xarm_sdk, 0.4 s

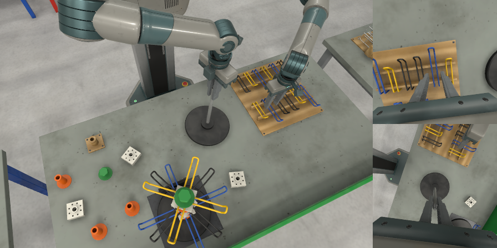R 555 29 239, 0 0 -100, 97 25 0, 14. L 593 325 51, 0 0 -100, 0 -100 0, 38. Base. Camera 975 -266 944, -43 20 -88, 40 92 1
right.set_servo_cartesian([554.7, 29.4, 238.7, -180.0, -0.2, 104.2])
right.set_gripper_position(90)
left.set_servo_cartesian([592.6, 325.3, 51.1, 180.0, 0.2, -0.2])
left.set_gripper_position(251)
base.move(0.0, 0.0, 0.0)

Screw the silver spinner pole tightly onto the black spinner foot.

right.set_servo_cartesian([554.2, 29.1, 238.8, -179.9, -0.1, 118.5])
right.set_gripper_position(190)
left.set_servo_cartesian([592.7, 325.4, 51.0, 180.0, 0.2, -0.2])
base.move(0.0, 0.1, 0.0)
